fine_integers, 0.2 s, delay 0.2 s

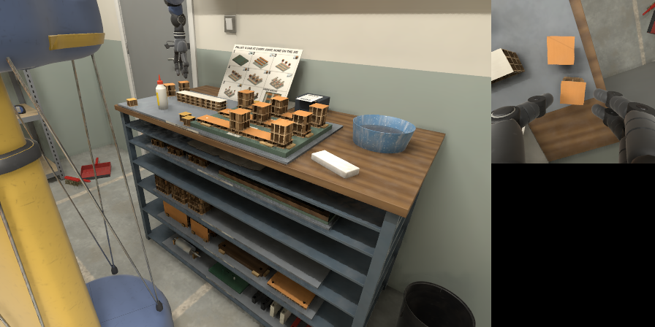R 952 38 999, 0 0 -100, 73 69 0, 70, tips 0 -47 176, 15 45 178, -15 46 178. Base. Camera -487 -734 1267, 85 24 -46, 28 -96 1
95221,3767,99947,-12415,-28789,-36,6970,0,-4693,17644,1517,4496,17789,-1517,4557,17782,0,0,0

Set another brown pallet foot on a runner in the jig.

95151,3620,98526,-12531,-28721,-50,6996,0,-4725,17645,1517,4570,17793,-1517,4603,17784,-6,-2,-2
